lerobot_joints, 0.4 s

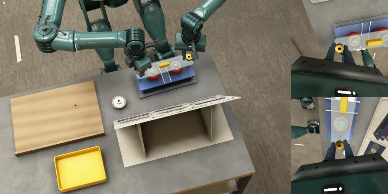R joints 94 30 -91 98 -86 90 147, 457 -94 115, 0 0 -100, 98 20 0, 26. L joints 92 30 -89 94 -88 92 -145, 479 105 116, 0 0 -100, -48 -88 0, 26. Torso joints 306. Base. Camera 1282 -344 1533, -44 14 -88, 38 92 -4
{"right_j1.pos": 94.4, "right_j2.pos": 29.8, "right_j3.pos": -91.5, "right_j4.pos": 98.1, "right_j5.pos": -85.8, "right_j6.pos": 90.0, "right_j7.pos": 146.5, "right_grip.pos": 24, "left_j1.pos": 92.4, "left_j2.pos": 29.9, "left_j3.pos": -89.1, "left_j4.pos": 93.8, "left_j5.pos": -87.8, "left_j6.pos": 91.8, "left_j7.pos": -144.9, "left_grip.pos": 23, "t1.pos": 305.6, "forward.pos": 0.0, "left.pos": 0.0, "turn_left.pos": 0.0}

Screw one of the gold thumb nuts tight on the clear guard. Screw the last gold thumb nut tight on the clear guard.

{"right_j1.pos": 94.4, "right_j2.pos": 29.8, "right_j3.pos": -91.6, "right_j4.pos": 98.3, "right_j5.pos": -86.3, "right_j6.pos": 89.8, "right_j7.pos": 147.2, "right_grip.pos": 40, "left_j1.pos": 92.4, "left_j2.pos": 29.7, "left_j3.pos": -89.1, "left_j4.pos": 93.5, "left_j5.pos": -87.5, "left_j6.pos": 92.1, "left_j7.pos": -145.5, "left_grip.pos": 40, "t1.pos": 305.7, "forward.pos": 0.0, "left.pos": 0.1, "turn_left.pos": 0.0}
